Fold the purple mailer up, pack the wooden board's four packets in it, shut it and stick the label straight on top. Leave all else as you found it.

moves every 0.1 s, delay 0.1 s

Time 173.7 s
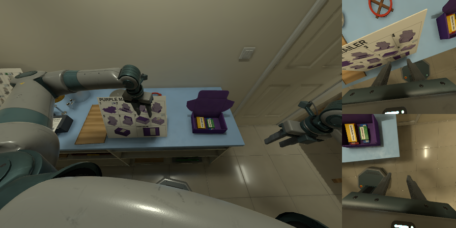C554 R625634305501600507598500479056e666564226 L462634347501600507598500480056e377570332 E512554

hold
hold
hold
B500498500
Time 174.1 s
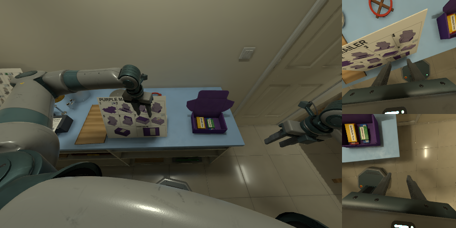C554 R625634305501600507598500479056e666564226 L462634347501600507598501480056e377570332 E512554

B501490502
B503479504
B504467507
B506457508
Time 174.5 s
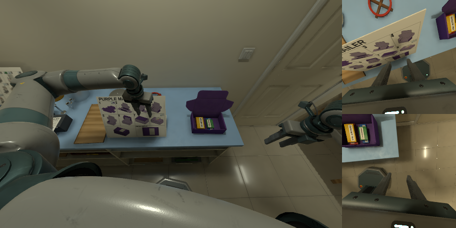C554 R626634305502600507598500479056e668564226 L463634347501600507598500480056e379570332 E512554

B507449510
B508442511
B508437513
B509434513
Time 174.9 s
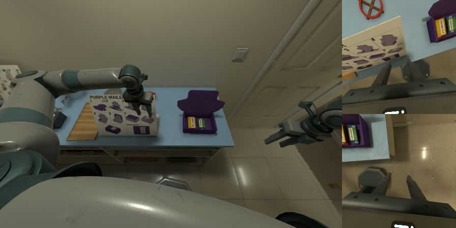C554 R625634305501600506598500479056e666564226 L462634347501600507598500480056e378570332 E512554

B509434513
B509435513
B508437513
B507442511
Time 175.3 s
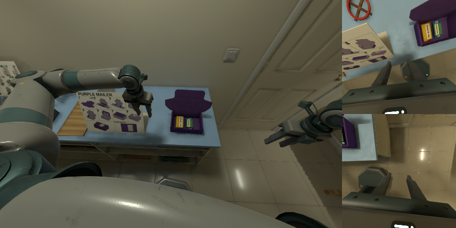C554 R625634305501600507598500479056e666564227 L462634347501600507598501480056e377570332 E512554

B506449510
B505458508
B504468507
B503479504
